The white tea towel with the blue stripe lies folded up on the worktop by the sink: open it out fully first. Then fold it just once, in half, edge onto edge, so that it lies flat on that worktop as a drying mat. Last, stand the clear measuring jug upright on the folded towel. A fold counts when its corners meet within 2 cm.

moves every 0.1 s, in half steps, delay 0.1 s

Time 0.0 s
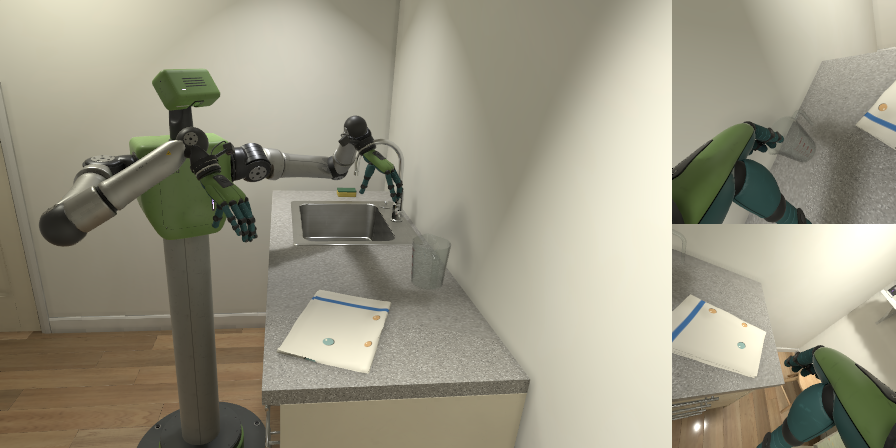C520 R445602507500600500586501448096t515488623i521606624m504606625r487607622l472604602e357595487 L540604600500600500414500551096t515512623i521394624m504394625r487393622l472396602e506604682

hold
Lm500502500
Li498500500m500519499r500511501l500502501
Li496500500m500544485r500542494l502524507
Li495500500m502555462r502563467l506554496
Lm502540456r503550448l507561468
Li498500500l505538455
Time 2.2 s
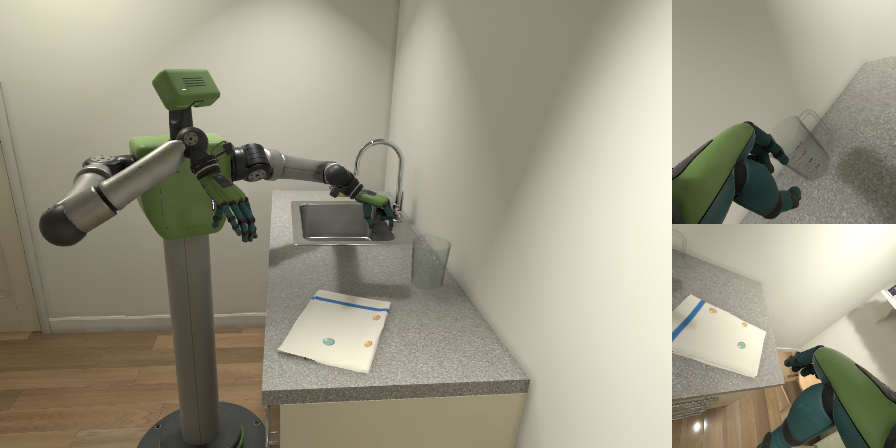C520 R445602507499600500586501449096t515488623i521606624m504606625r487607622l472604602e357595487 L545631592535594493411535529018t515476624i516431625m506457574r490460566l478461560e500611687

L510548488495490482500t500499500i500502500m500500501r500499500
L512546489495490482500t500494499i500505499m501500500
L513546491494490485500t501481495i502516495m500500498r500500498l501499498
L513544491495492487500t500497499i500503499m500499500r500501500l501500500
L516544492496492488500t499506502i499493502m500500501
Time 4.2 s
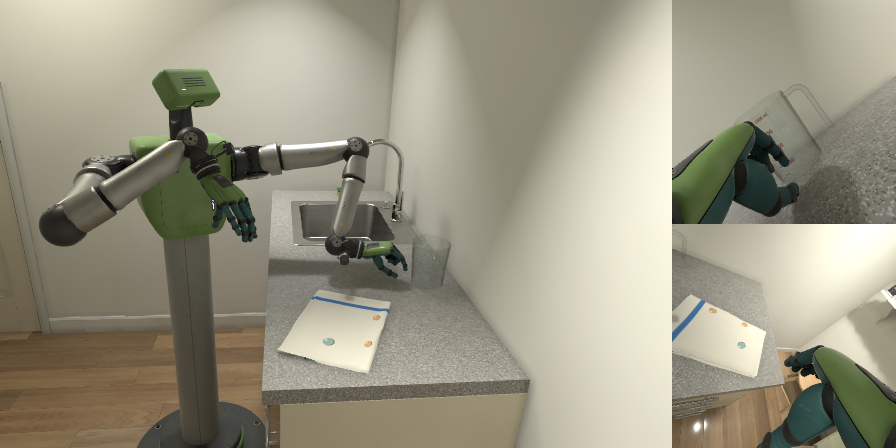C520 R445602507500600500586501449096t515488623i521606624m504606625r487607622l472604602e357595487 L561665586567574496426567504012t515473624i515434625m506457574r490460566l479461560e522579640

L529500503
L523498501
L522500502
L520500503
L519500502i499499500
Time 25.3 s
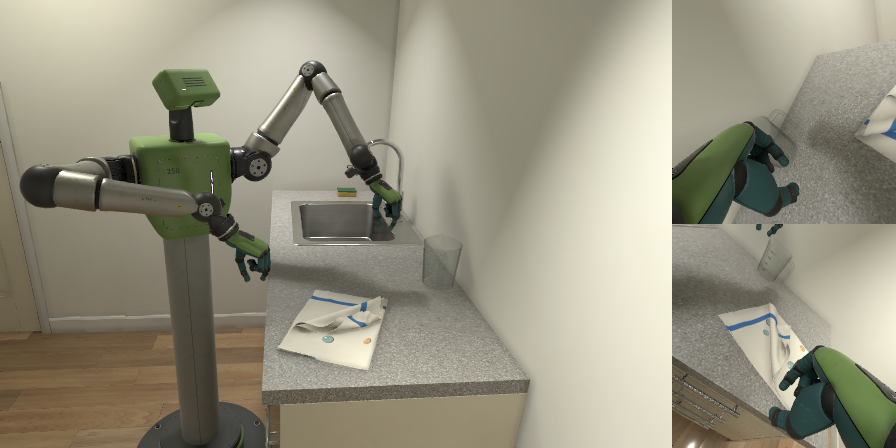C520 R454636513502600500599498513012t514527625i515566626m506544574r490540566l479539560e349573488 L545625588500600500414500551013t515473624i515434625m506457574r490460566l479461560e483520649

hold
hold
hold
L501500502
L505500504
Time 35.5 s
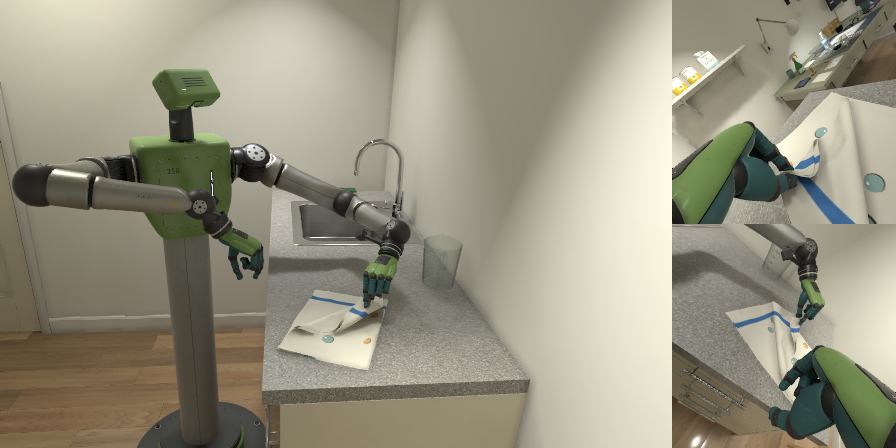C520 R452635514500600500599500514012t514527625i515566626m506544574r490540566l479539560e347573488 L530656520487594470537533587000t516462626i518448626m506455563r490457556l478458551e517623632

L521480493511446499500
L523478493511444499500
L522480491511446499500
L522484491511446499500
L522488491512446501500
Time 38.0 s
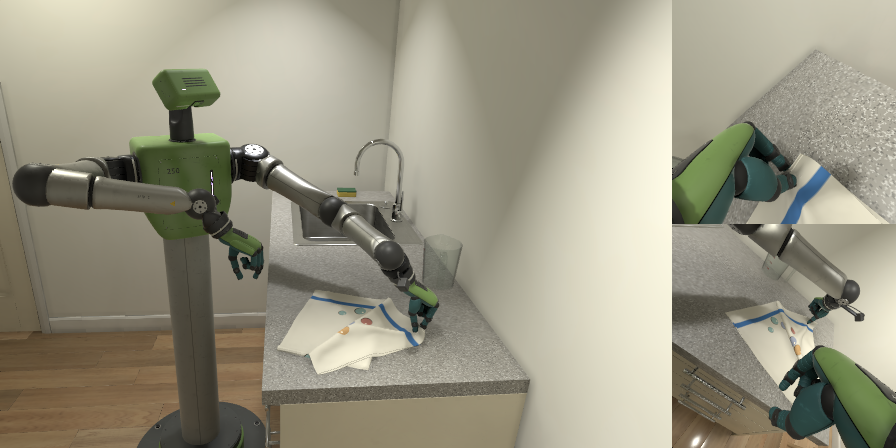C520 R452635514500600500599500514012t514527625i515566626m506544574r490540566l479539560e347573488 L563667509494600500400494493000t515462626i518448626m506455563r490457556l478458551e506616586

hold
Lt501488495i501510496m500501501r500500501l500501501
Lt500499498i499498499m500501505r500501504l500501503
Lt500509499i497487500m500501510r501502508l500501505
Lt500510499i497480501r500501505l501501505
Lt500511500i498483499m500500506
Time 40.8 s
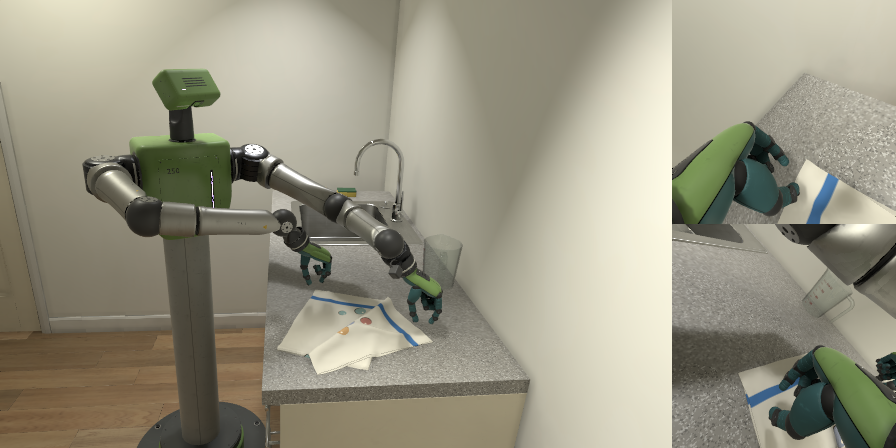C520 R495657550500600500591500543012t514527625i515566626m506544574r490540566l479539560e396595506 L565659508500600500401500514013t515473624i515433626m507456574r490460566l479461559e509615592

R531540529500492500500e526566538 L493504504500508500500
R521528519e518536527 L495504503
R508512507e507512510
hold
L500500500
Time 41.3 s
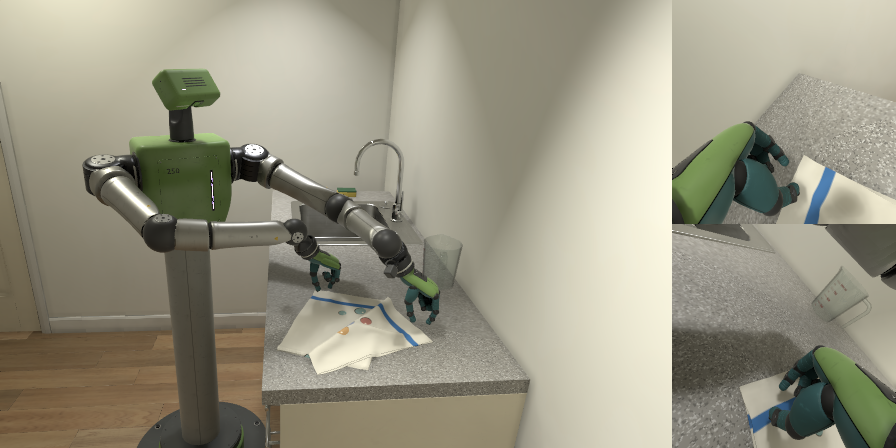C520 R500664555500600500589500546012t514527625i515566626m506544574r490540566l479539560e401609513 L564660509500600500402500518013t515473624i515433626m507456574r490460566l479461559e510616595

hold
R499504498 L494510497500508500500
R496510497 L487524493500520500500
R495514496499500498500 L487530493500522500500
R495516496 L490530494500520500500
R496516497 L493526495500512500500e503506510
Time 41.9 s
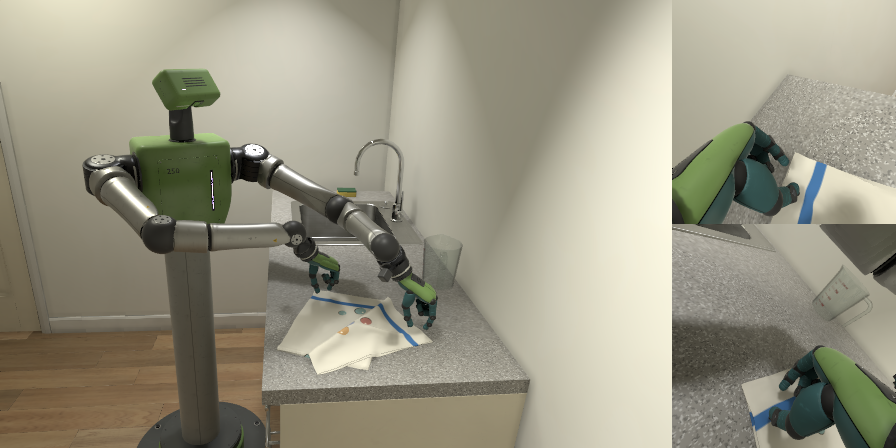C520 R500666555500600500589500546012t514527625i515566626m506544574r490540566l479539560e400610513 L562664508501600500404500528013t515473624i515433626m507456574r490460566l479461559e511618597

R498516501 L496522497
R500514500 L500516500
R500514500 L500516500
R500510500 L500512500
Rt501500500
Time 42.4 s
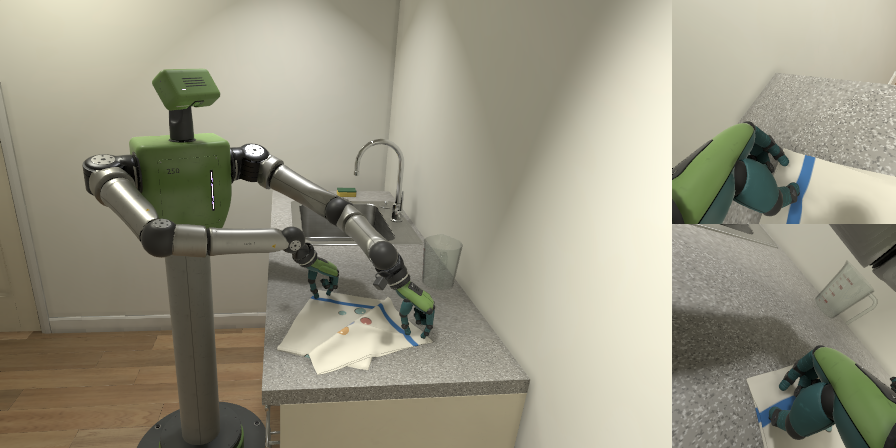C520 R499670554501600500589499546013t514527625i515566626m506544574r490540566l479539560e400612513 L561670507501600500406500533013t515473624i515433626m507456574r490460566l479461559e510620597

hold
hold
R500504500 L500502500
R500502500502500499500
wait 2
R500502500t501503500i500496500 Lt500498500i500504500
Rt501506500i501494500 Lt500495500i500506500
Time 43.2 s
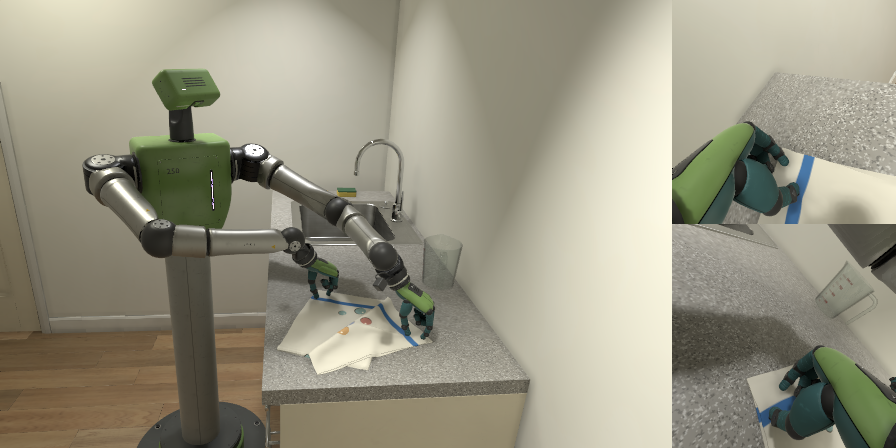C520 R499670554501600500589499546012t515528625i515566626m506544574r490540566l479539560e400612513 L561670507501600500406501533013t515472624i515434626m507456574r490460566l479461559e510620597

Ri501494500
Rt500505500i500495500 Lt500495500i501506500
Rt500503499i500496499 Lt500495500
Rt500507498i501492498m500500499r500501498l500500499 Lt500496499i501505499r500500499
Rt501511497i502489496m500500497r500500497l501500497 Lt500491498i501510497m500500498r500500497l500500498
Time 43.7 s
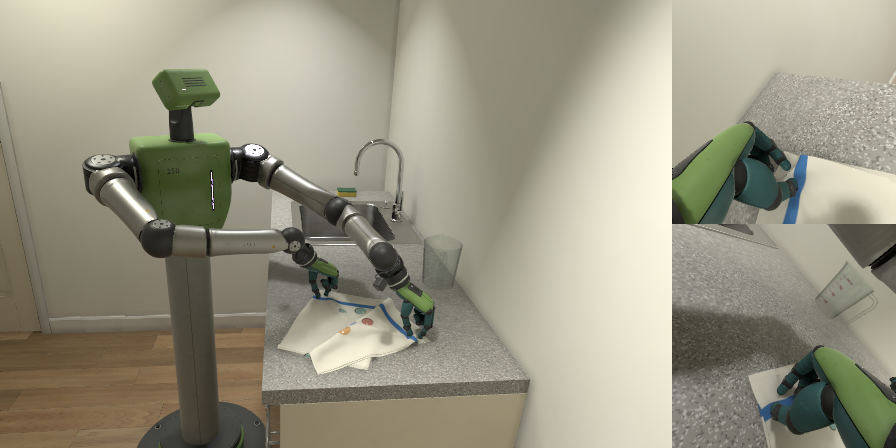C520 R499670554501600500589499546002t515534624i516558625m506544574r490540566l478539560e400612513 L561670507501600500406501533003t515466625i516441626m507456574r490460566l479461559e510620597

Rt501510497i502490497r500500497 Lt501490497i502511496m500500497
Rm500500497r500500497l501501497 Li501508497m500500497r500500497l501500497
Rm500500497r500500497 Lt501495499i501504499m500500497r500500497
Rt500505499i500496499m500500497r500500497l500500498 Lt500498499i500502499m500500497r500500497l501499498
Rt501503499i500498499m500500497r500500497l500500498 Lt500499500i500501500m500500497r500500497l500500498
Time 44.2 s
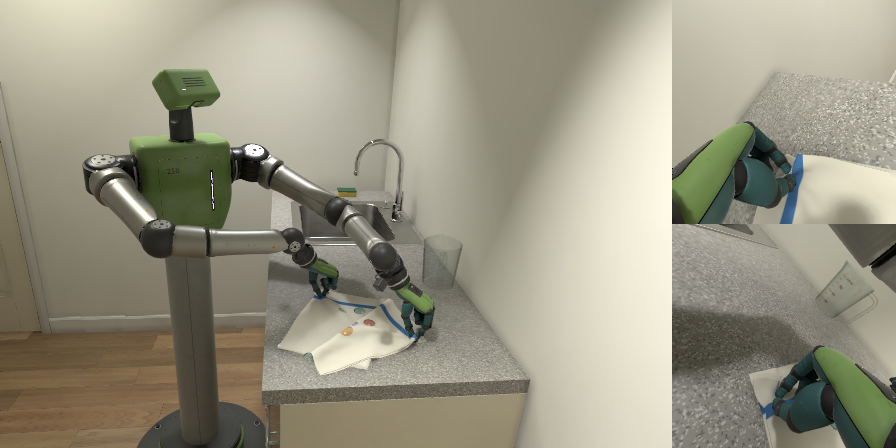C520 R499670554501600500589499546000t515539623i517552624m506544569r490540561l479540556e399613513 L561670507500600500406500533000t515462624i517447624m507456570r490460562l479461556e510620597

Rt501501500i500499500m500500497l500500498 Lm500500497r500499498l500499498
Ri500499500r500501499l500501499 Lt500501500i500500501m500500499r500498499l500499500
R500498500t500499501i500501501m500500501r500501501 Lt500499500i500501500m500500502r500499501l500500501
R500492500m500500502r500501502l500500502 L500500500t501494498i501506498m500500501l500500501
R500486500m500500503r500500503 Lm500500498r499499499l500500499
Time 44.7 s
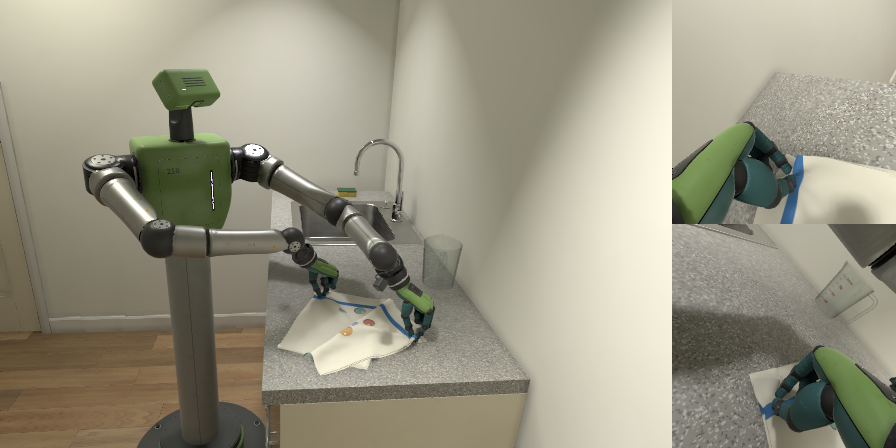C520 R499670554501600500589499546000t515538624i517553625m507544567r490541560l479541554e399612513 L561670507500600500406500533000t515463624i517447625m507456568r490459560l479460555e510620597

R500482500t500497501i499505501m500500503l500499502 Lt501495499i501504499l500499498
R500482500i499505500m500500506r500500502l500500502 Lt500496499i500503499r500499498
R502486499t500492500i499510500r500500502l500500502 L500496500
R504490498t500491500i499510500m500500502 L500492500t500497499i500502499m500500501l501500501
R506494499m500500501r500500502l500500502 L500490500t500498500i500501500m500500502r500501501l501501501
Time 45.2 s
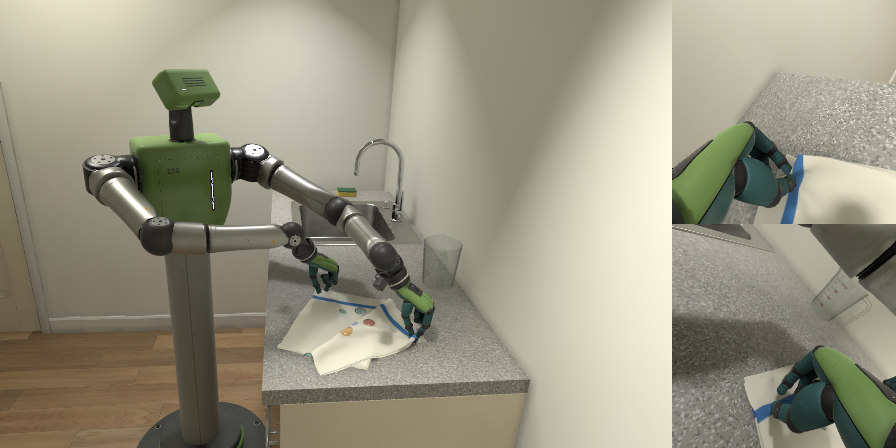C520 R499666554501600501589499546004t515533624i516561625m507544574r490541563l478540557e399611512 L561670507500600500406500533000t515462624i516447625m507456566r490458559l478459553e510620597

Rr500500502 L500488500t500499500m500500503r500501502l500501502
R504500500 L500484500i500501500m500500503r500501503l500501502
R505500497r500500501l501499501 L500482500l500501502
R505500497 L500484500m500500502r500500502l501500502
R504500500 L500484500m500500502r500500502
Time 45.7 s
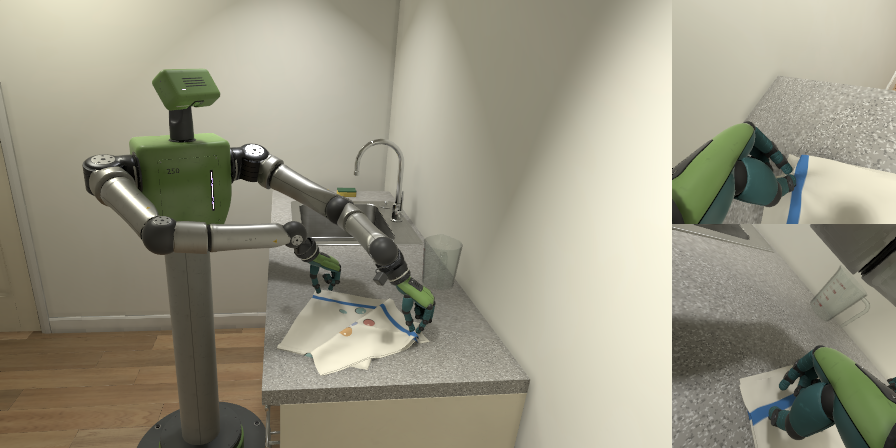C520 R501665554501600501589499546013t515527624i515566626m507544574r490541566l479539559e401610513 L561666507501600500406500533000t515462624i516447625m507456570r490459562l479461556e511618598

R504500500 L500486500l500500502
R504500500 L503490501m500500502
L500494500t500499500i500501500r500500501
L500498500t500499500i500500501
hold
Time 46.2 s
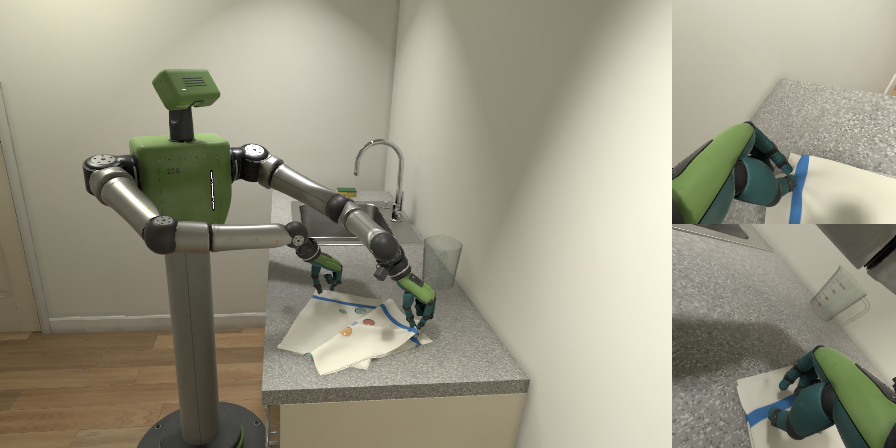C520 R502665554501600501589499546013t515527625i515566626m507544574r490541566l479539559e401610514 L561663507501600500406500533000t515462624i516446626m507456572r490459564l478461558e511618598

Li500501500
Lt500499500i500503499
hold
hold
Lt500498500
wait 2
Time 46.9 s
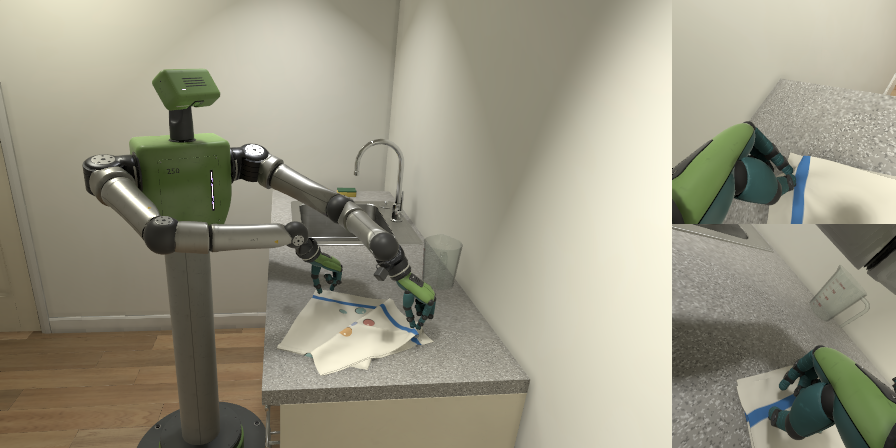C520 R502665554501600501589499546013t515527625i515566626m507544574r490541566l479539559e401610514 L561663507501600500406500533000t515461625i516448626m507456573r490459564l478461558e511618598

hold
Lt500502500i500496500m499500502r500500502l500500501
hold
Li500496500m500500501r500501501
R500500500500502500500t500498500i500502500
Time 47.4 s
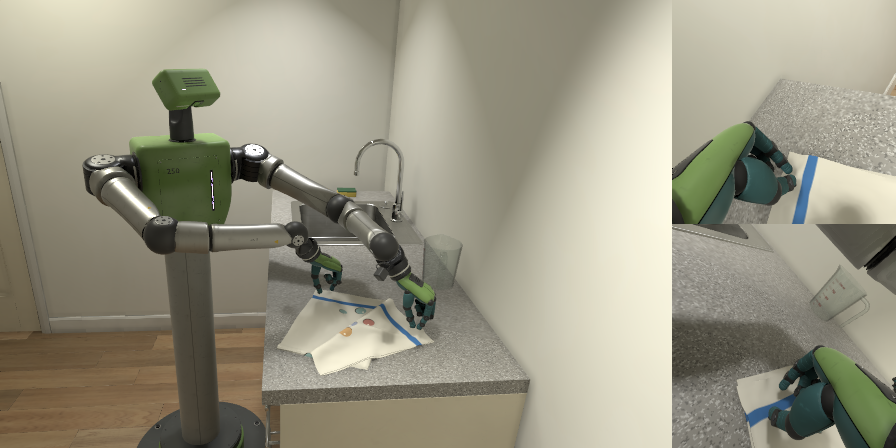C520 R502665554501600501589499546013t515527625i515566626m507544574r490541566l479539559e401610514 L561663507501600500406500533000t515463625i517444626m506456574r490459566l478461559e511618598

R502500504500518500500t500496500i500504500 Lt500506500i499493500
R503502505501538502500 L500498500t500511500i498488500
R502502508501546502500e501504502 Lt500512500i499488500
R502502508500548500500e504510507 L500496500
R503504510500550500500e508510512 Li500497500
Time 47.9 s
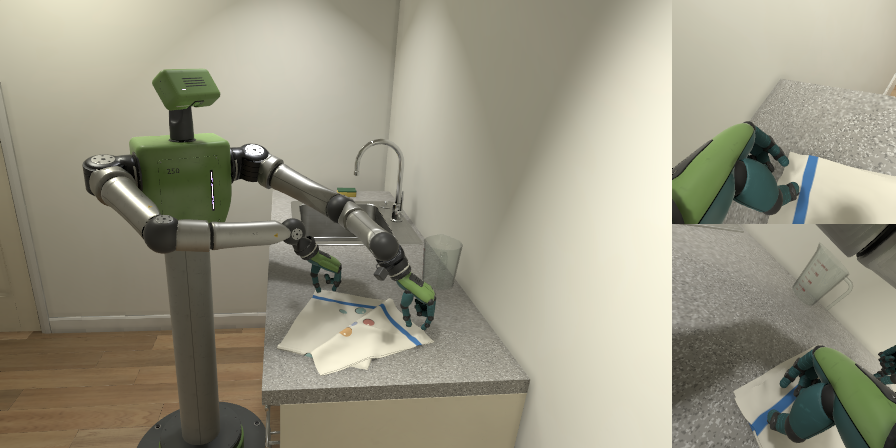C520 R502665555501600501599499516019t515523625i515570626m507544574r490541566l479539559e401610514 L561663507501600500406500533016t515475625i515432626m506456574r490460566l478461559e511617598

R503504510499550503500e510522520
R502504508499548503500e513526525 L500498500
R501504506501546502500
R502510504500530500500 L500498500
R502516504
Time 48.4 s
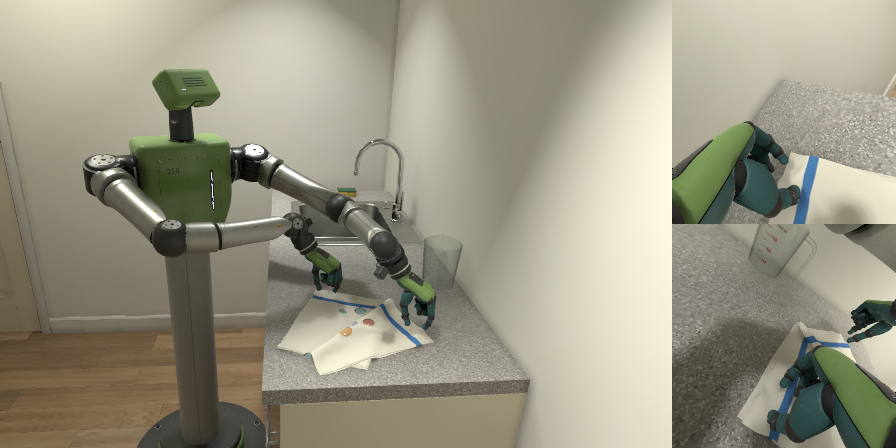C520 R503667557500600501597500476019t515523625i515570626m507544574r490541566l479539559e404615519 L561662507501600500406500533017t515476625i515431626m506456574r490460566l478461559e511617598

R501518502
R500516500
R499512498
hold
hold
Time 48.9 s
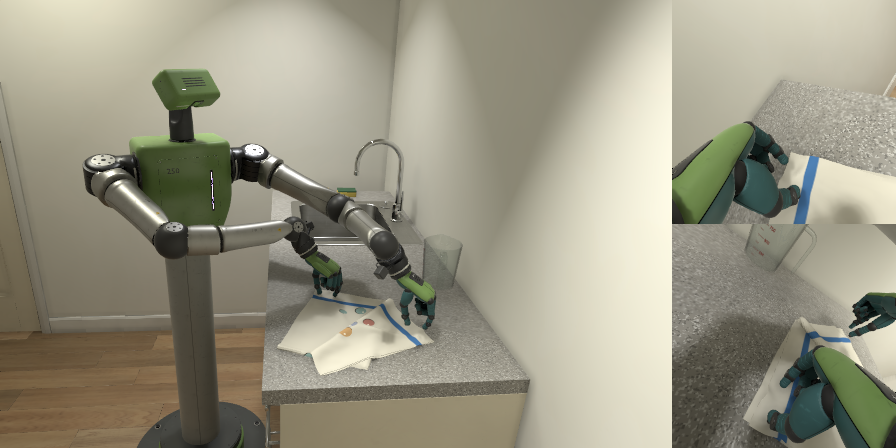C520 R503670557500600500597500475019t515523624i515570626m507544574r490541566l479539559e404616520 L561662507501600500406500533017t515476625i515431626m506456574r490460566l478461559e512617598

R500502500
Rt500504500i500497500
Rt500506500i500495500
Rt500506500i500495500
Rt500505500i500494500
Rt500505500i500494500
Rt500505500i500494500
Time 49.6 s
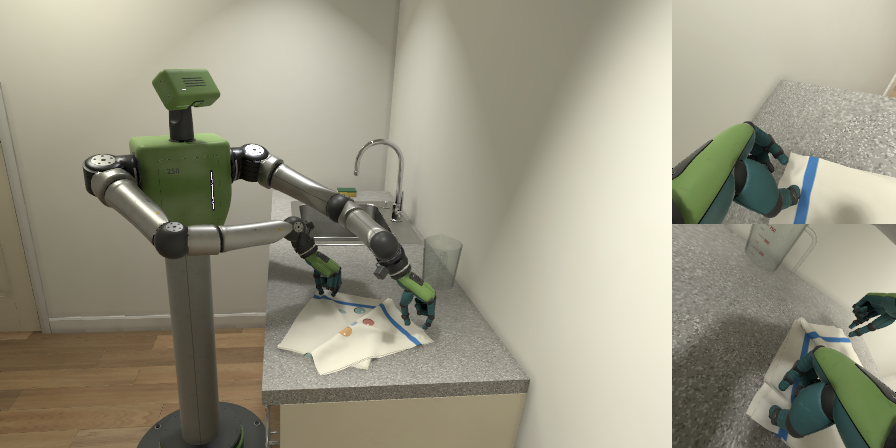C520 R503670557500600500597500475008t515530625i515564626m507544574r490541566l479539559e405616520 L561662507501600500406500533017t515476625i515431626m506456574r490460566l478461559e512617598

Rt500505500i501493500
Rt500505500i501493500
Rt500505500i501493500
Rt500506500i501492499
Rt500506499i501492498
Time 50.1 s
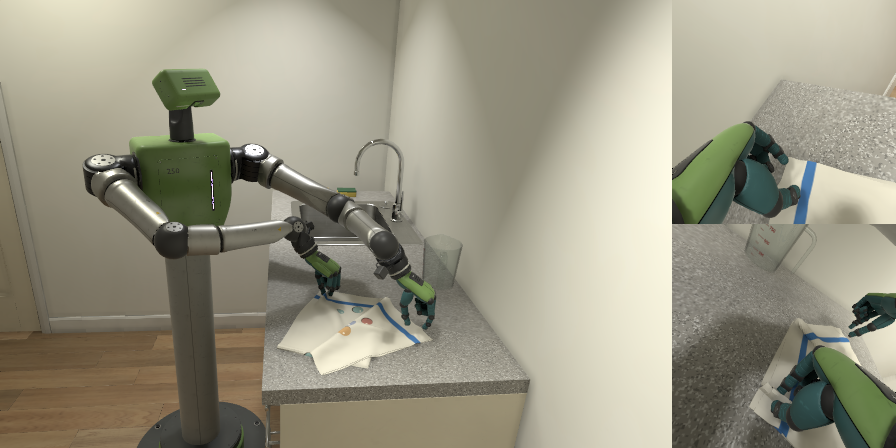C520 R503670557500600500597500475000t515536625i516556627m507544574r490541566l479539559e405616520 L561662507501600500406500533017t515476625i515431626m506456574r490460566l478461559e511617598

Rt500506499i501493498
Rt500506499i500496499
Rt500508498i501492498m500500499
Rt501512496i502487496m500500497r500500497l500500498
Rt502515495i503484495
Rm500500497l501500497
Rm500500497r499500497
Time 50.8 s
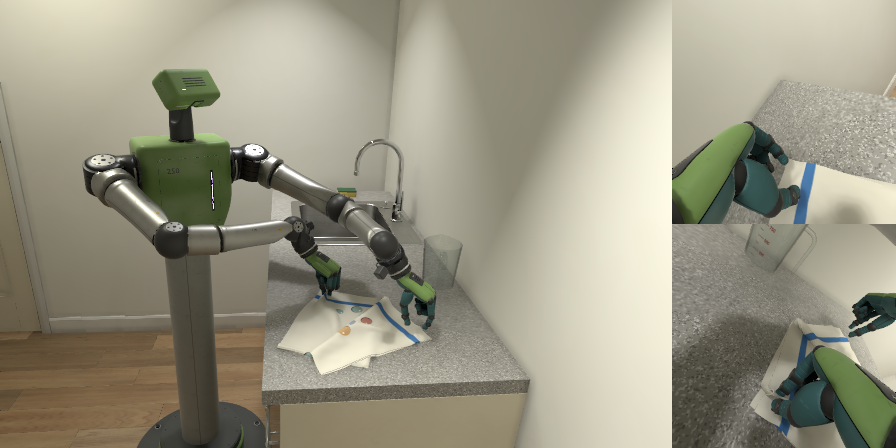C520 R503670557500600500597500475000t515537625i517553626m507544572r491541563l479539558e405616520 L561662507501600500406500533017t515476625i515431626m506456574r490460566l478461559e511617598

Rt501516495m500500497l501500498
R500498500m500500497r500500497l500500498
R500492500m500500497r500501497l500500498
R500484500m500500497l500500498
R498478501m500500497r500501497l500501498
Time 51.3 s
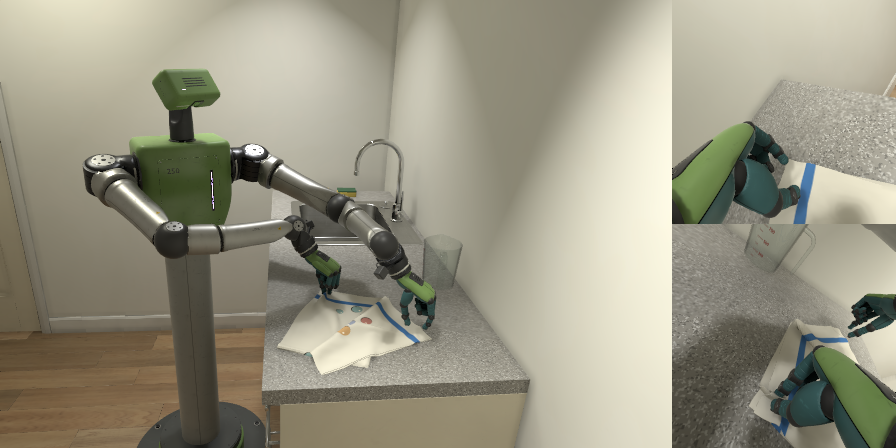C520 R503669557500600500597500475000t516537626i518552626m507544567r490541559l479539554e405616520 L561662507501600500406500533017t515476625i515431626m506456574r490460566l478461559e511617598

R498474501m500500497l500501498
R500474500m500501498r500501498
R500484500m500501498l500501499
R500494500r499501499l500501499
Rr499501499l500501499
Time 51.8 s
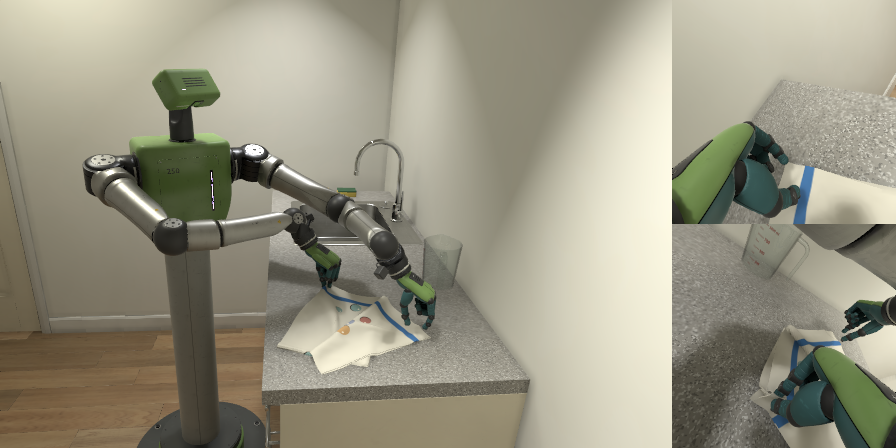C520 R503663557500600500597500475000t516537626i518552626m507545563r490542556l478541551e405613519 L561662507501600500406500533017t515476625i515431626m506456574r490460566l478461559e512617598

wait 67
Ri501486495
hold
hold
hold
hold
hold
hold
hold
hold
hold
hold
hold
hold
R500512500
R500524500
R500528500
R500522500e501504502
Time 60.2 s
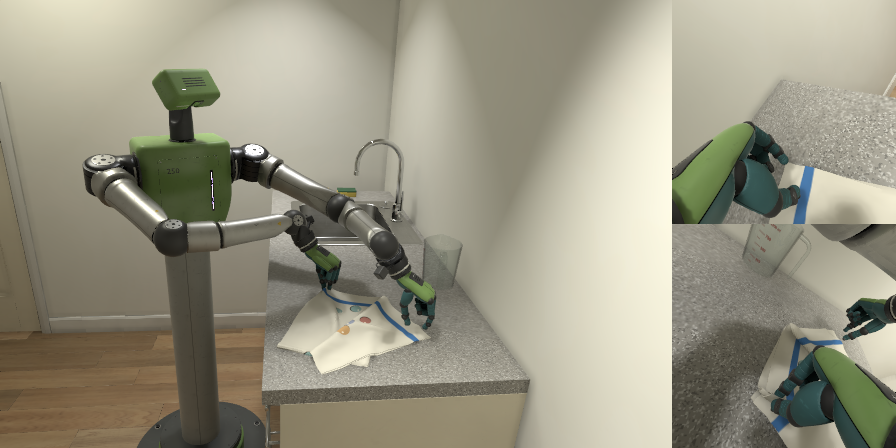C520 R503666557500600500597500475000t515537626i517552626m507545563r490543556l478542551e405616520 L561662507501600500406500533017t515476625i515431626m506456574r490460566l478461559e512617598

R500512500t501510496i501493497m500500503r500499502l500499501
Rt500498498i499505499m500499506r500498507l501499503
Rt500490499i498517501m500499510r500498506l501497506
Rt500489499i498516499m500499508l501498507
Rm500500506r500500502
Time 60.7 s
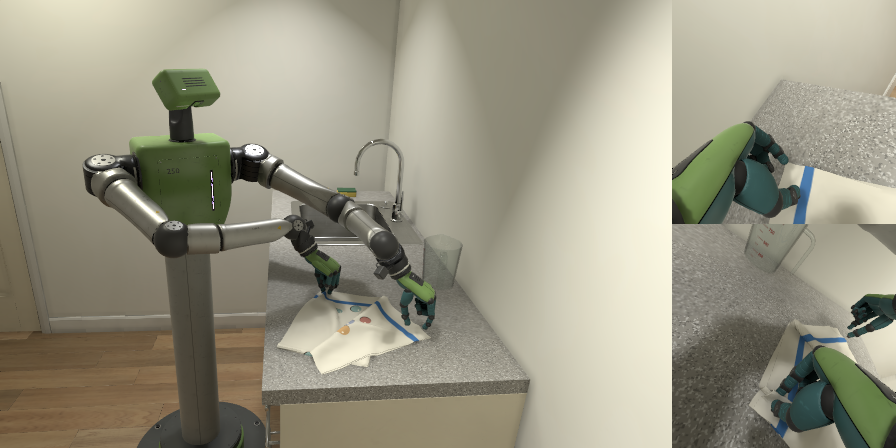C520 R503669557500600500597500475001t515535624i516557626m507544569r490541561l478540554e405615520 L561662507501600500406500533017t515476625i515431626m506456574r490460566l478461559e512617598

Rt500496500i500503499r500500502
Rt500499500
Ri500499500r500500502
Rr500500502
R500498500500498500500
R500484500500484500500
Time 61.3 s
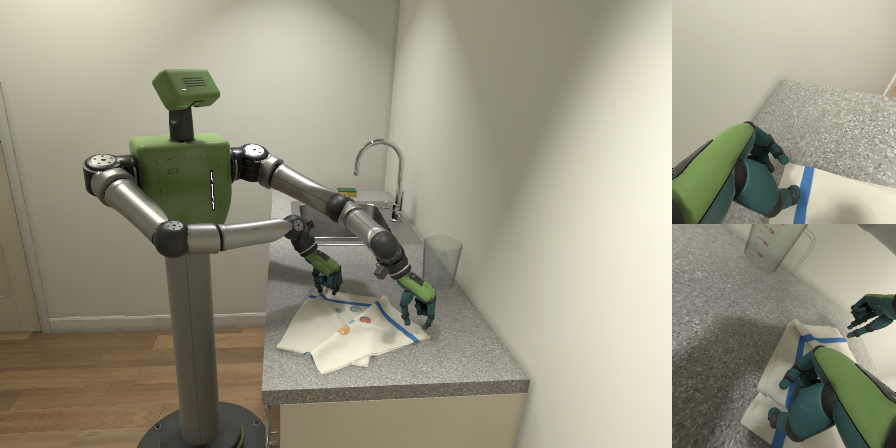C520 R503668557500600500597500476015t515526624i515567625m507544575r490540565l479539559e404615520 L561662507501600500406500533017t515476625i515431626m506456574r490460566l478461559e512617598

R500468500500468500500t500502500i500498500
R501470502499460498500t500504500i500496500
R501482506499456498500
R499494507500454500500t500503500i500497500
R499498507500452500500i500497500m500500499
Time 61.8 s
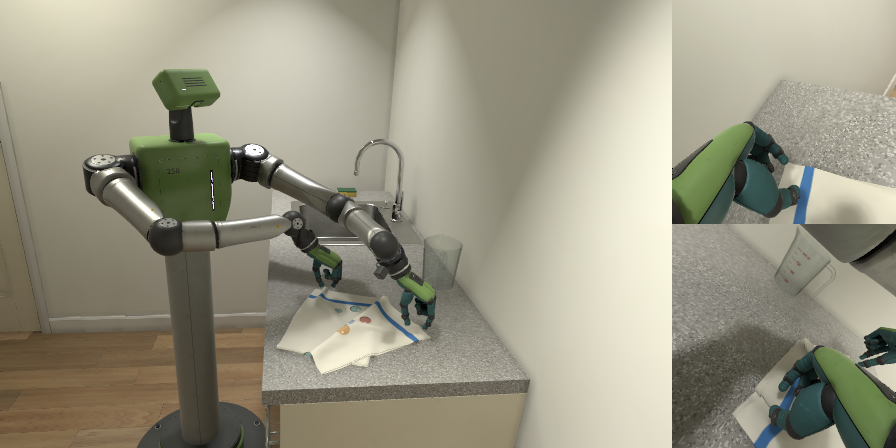C520 R503663558500600499600500508009t515529624i515564625m507544575r490540566l479539559e403613517 L561662507501600500406500533017t515476625i515431626m506456574r490460566l478461559e512617598

R499500507502452499500t500506498i501493498m500500497r500500498l500501498
R499502507502456499500t500499500i499500500m499500500r500500501l500501500
R500502504500472500500t500503499i500497499m499500500r501500500
Rt499498501i499503501m500500501r500500501
Rt500500501i500499500
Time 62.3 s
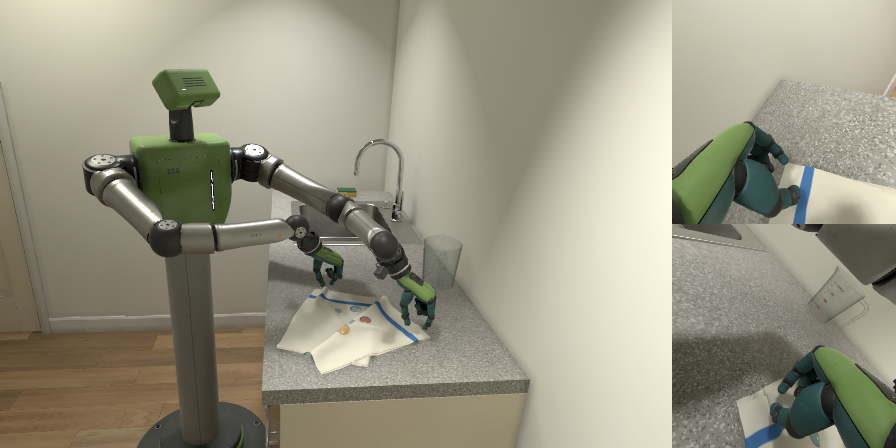C520 R503663560500600500591500542004t515532623i516560625m506544574r490540566l478540559e403614517 L561662507501600500406500533017t515476625i515431626m506456574r490460566l478461559e511617598

Rt500504499i501495499m500500498r500500498l501500499
Rt500501500i500500501m500500501r500500501l501499500
Rt500499501i500503501r500500501
R499504498t500491501i499510501l500500501
R499508498t500489501i499511500
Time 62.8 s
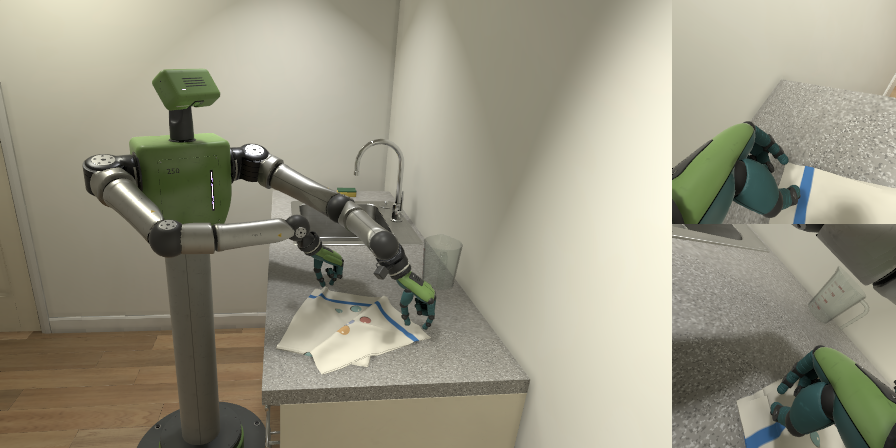C520 R503663559500600500591500541005t515532624i516561626m506544574r490540566l479539559e403614517 L561662507501600500406500533017t515476625i515431626m506456574r490460566l478461559e512617598

R498510501
R498512501t500496500
R500514500
R502514499e500500500
R500514500
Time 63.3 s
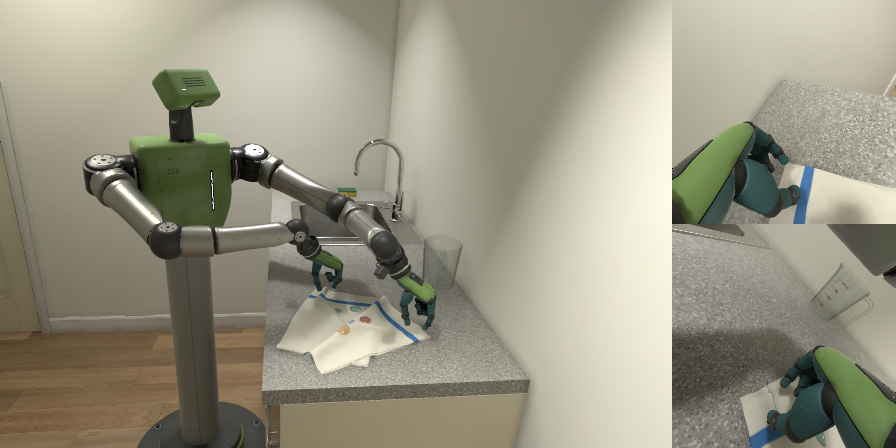C520 R502667559500600500591500541019t515523625i515571625m506544575r490540566l479539560e402615517 L561662507501600500406500533017t515476625i515431626m506456574r490460566l478461559e512617598

R500514500
R500514500
R500514500
R500510500
R500506500
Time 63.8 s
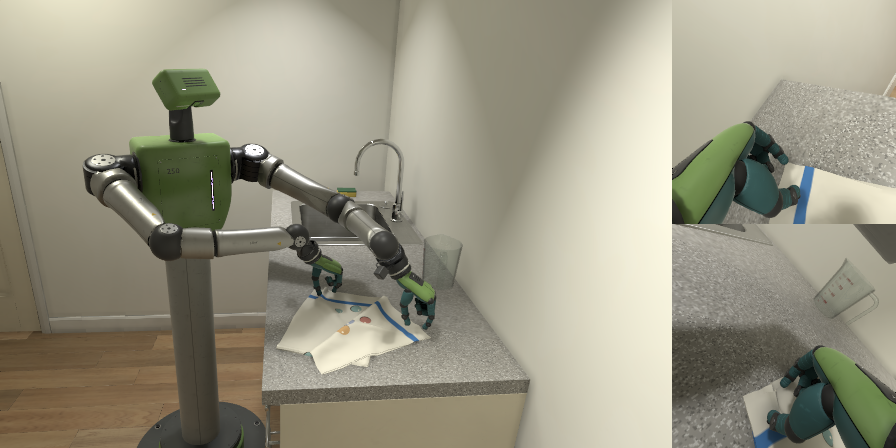C520 R502670559500600500591500541019t515523624i515571625m506544575r490540566l479539560e402616518 L561662507501600500406500533017t515476625i515431626m506456574r490460566l478461559e511617598

hold
Ri500501500
Rt500499500
R500502500
R500496500499500503500
R501494502
R501496506499500503500
R501500506
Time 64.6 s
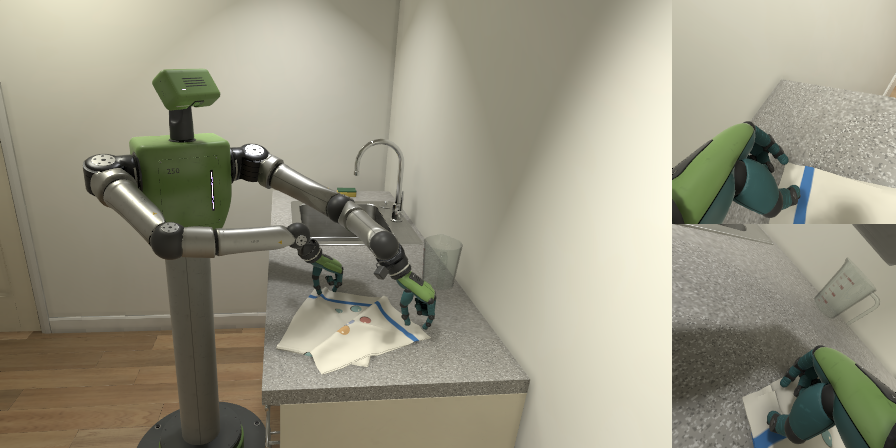C520 R502669560498600499591502541020t515522624i515571625m506544575r490540566l479539560e403616519 L561662507501600500406500533017t515476625i515431626m506456574r490460566l478461559e512617598

R502504504
R501508502
R500510500
Rt500497500i500503500
R495508498
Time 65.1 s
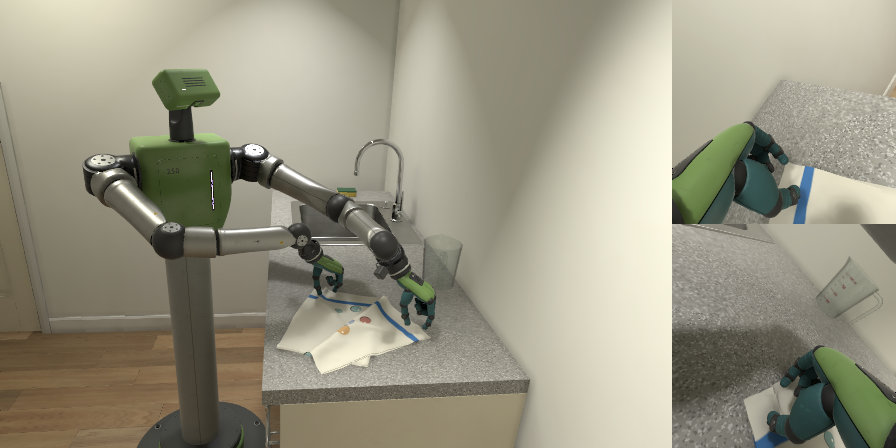C520 R503670560498600499591502542021t515522624i515571625m506544575r490540566l479539560e404616519 L561662507501600500406500533017t515476625i515431626m506456574r490460566l478461559e511617598

Rt501494500i500507500
R492508497500500500500t501494500i500507500
R492508497t501492500i500508500
R493508495t500492500i500508500
R493508495500500500500t500491500i500508500
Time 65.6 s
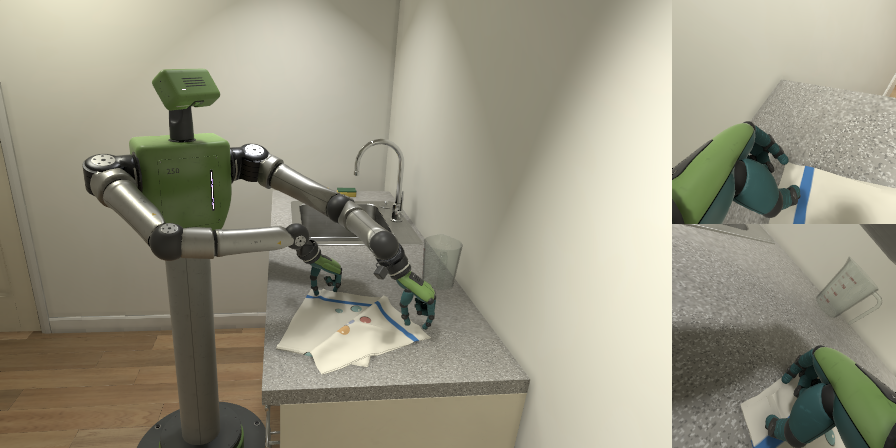C520 R501670560499600499591501541031t515515624i515579625m506544575r490540566l479539560e402617518 L561662507501600500406500533017t515476625i515431626m506456574r490460566l478461559e512617598

R493508495t500491500i500508500
R493508495t500489500i500509500
R491508496502500499500t500489500i500509500
Rt500489500i500510500
R493508495t501490500i500509500
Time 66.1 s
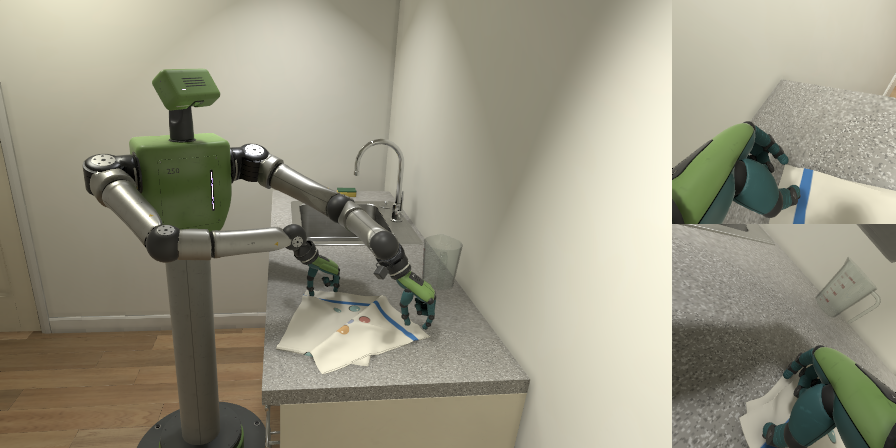C520 R500670559499600500591500542044t515507624i515588625m506544575r490540566l479539560e401617516 L561662507501600500406500533017t515476625i515431626m506456574r490460566l478461559e511617598

R493508495499500498500t501490500i500503500
R493506495i500498500
R494506497i500496500
R496506497t501500500
Rt501502500
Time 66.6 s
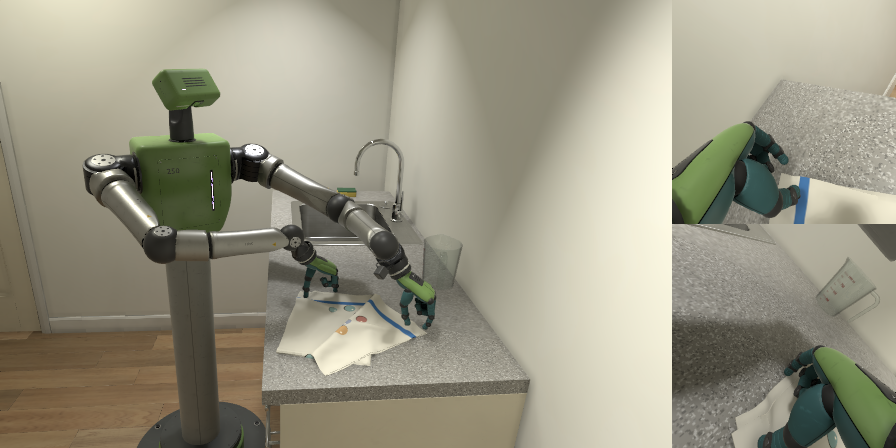C520 R499670559500600500591500542056t515496624i515591625m506544575r490540566l479539560e400617515 L561662507501600500406500533017t515476625i515431626m506456574r490460566l478461559e511617598

Rt500503500
Rt500505500
R499498498t500510501i500490500m500500499r500500499l500500499
R499486498t500519501i501482500m500500497r500500497l500500497
R497478499t501531499i502470497
R493480499t503543490i505461488m500500497r500500497l501500497
R488488499t503537488i504466487m500500497r500500497l501501498
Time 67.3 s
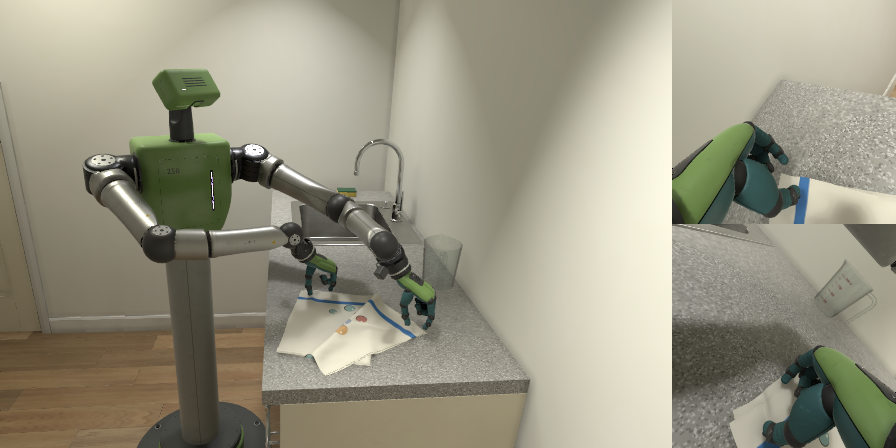C520 R498667558500600500591500541017t516522624i517565624m506544572r490540563l479539557e399616514 L561662507501600500406500533017t515476625i515431626m506456574r490460566l478461559e512617598

R486494498t499484502i497522504m500500503r500500502l500500502
R486496498r500501503l500500502
R486496498
R488498499r500500502l500500502
Re497492495
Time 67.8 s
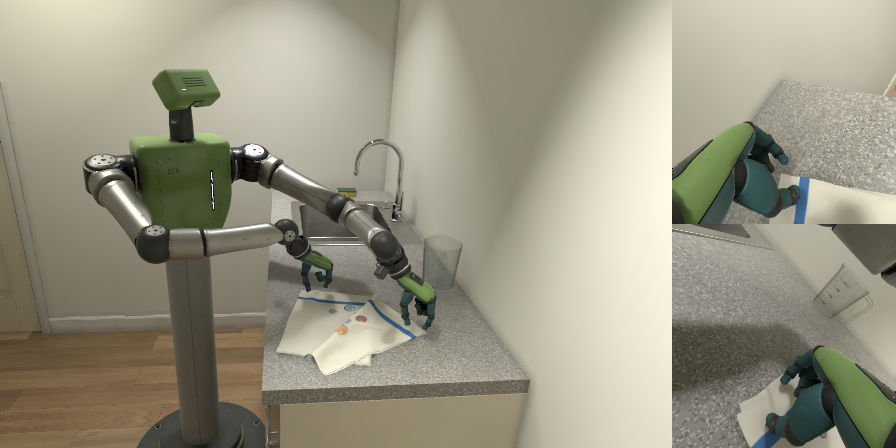C520 R495666558500600500591500541029t515517625i516578626m506544574r490541565l479540558e397616511 L561662507500600500406500533017t515476625i515431626m506456574r490460566l478461559e512617598

hold
hold
hold
R496500500501514497500t500507500i499494500
R492502502502526495500t500513500i499489500
